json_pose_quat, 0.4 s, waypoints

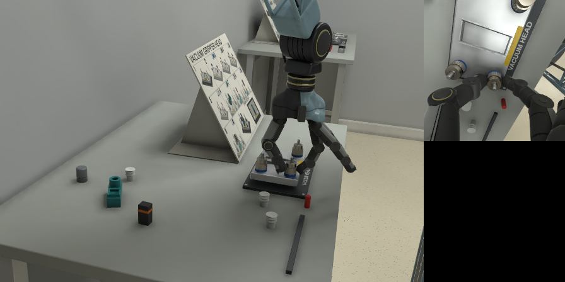R 279 147 63, 0 0 -100, -92 -38 0, 23, tips 0 -24 177, 30 124 157, 0 22 179, -30 124 157. Base. Camera 50 1141 488, 37 -86 -35, -91 -41 5
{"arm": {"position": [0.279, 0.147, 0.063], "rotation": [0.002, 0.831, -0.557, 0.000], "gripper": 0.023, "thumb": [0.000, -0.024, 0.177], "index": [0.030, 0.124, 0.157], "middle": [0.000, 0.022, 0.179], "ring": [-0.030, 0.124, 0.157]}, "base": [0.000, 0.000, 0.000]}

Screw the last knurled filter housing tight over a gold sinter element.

{"arm": {"position": [0.279, 0.148, 0.063], "rotation": [0.001, 0.551, -0.834, 0.002], "gripper": 0.005, "thumb": [0.000, 0.003, 0.164], "index": [0.030, 0.112, 0.167], "middle": [0.000, -0.017, 0.158], "ring": [-0.030, 0.112, 0.167]}}
